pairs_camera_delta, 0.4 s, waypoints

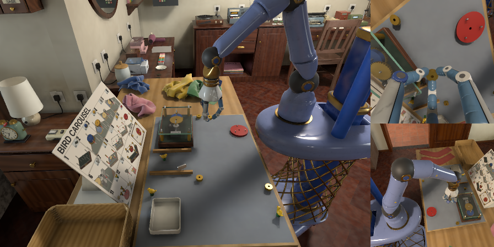R 102 -31 943, 3 81 59, 52 49 -70, 19, tips 0 -16 146, 15 9 146, -16 9 146. Base. Camera 648, -3 -81 -58

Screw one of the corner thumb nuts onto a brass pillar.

position x=-75 y=+19 z=-41 rotation rx=-1.2 ry=-25.8 rz=-18.8 grip=-14 thumb thumb_x=+0 thumb_y=+10 thumb_z=-5 index index_x=-14 index_y=-8 index_z=-7 middle middle_x=+14 middle_y=-8 middle_z=-7 | base forward=+0 left=+0 turn_left=+0.0
